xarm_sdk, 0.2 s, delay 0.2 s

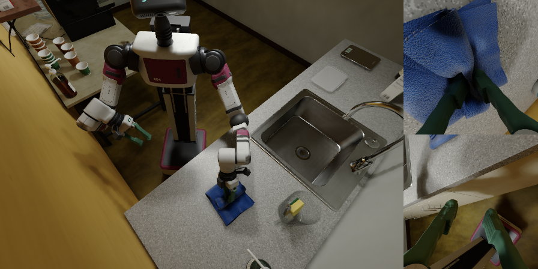R 400 -68 1076, 14 65 -75, 22 -76 -61, 38. L 582 309 946, 49 16 -86, 70 52 49, 6. Camera 786 197 1791, -51 -3 -86, -7 100 1
right.set_servo_cartesian([400.1, -68.0, 1076.3, -140.7, -14.5, 4.4])
right.set_gripper_position(324)
left.set_servo_cartesian([582.5, 309.1, 946.0, 150.0, 8.5, 122.0])
left.set_gripper_position(54)

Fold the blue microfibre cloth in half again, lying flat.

right.set_servo_cartesian([400.6, -67.7, 1076.2, -140.7, -14.4, 4.4])
left.set_servo_cartesian([587.7, 309.6, 949.3, 149.0, 5.2, 116.3])
left.set_gripper_position(45)
